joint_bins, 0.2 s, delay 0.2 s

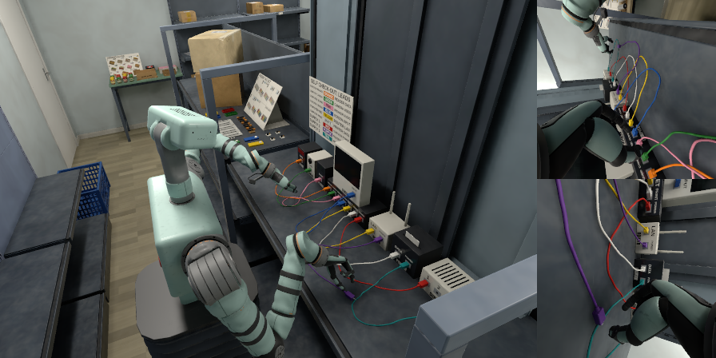R joints 15 11 -28 127 14 -126 33, 412 -200 51, 18 -66 -73, 96 27 0, 17, tips 13 18 105, 13 60 105, 5 36 62. L joints 46 91 -58 132 52 -31 -1, 438 259 118, 68 17 -72, -24 97 -1, 14, tips 13 -21 104, 13 -58 105, 5 -36 62. Torso joints 380. Base. Camera -13 -774 882, 27 80 -53, 93 -36 -7

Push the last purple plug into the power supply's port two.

125 134 125 124 125 139 130 55 128 128 128 128 128 128 128 128 128 128 128 128 128 128 128 128 43 128 128 128 128 128 128 128 128 128 128 128 128 128
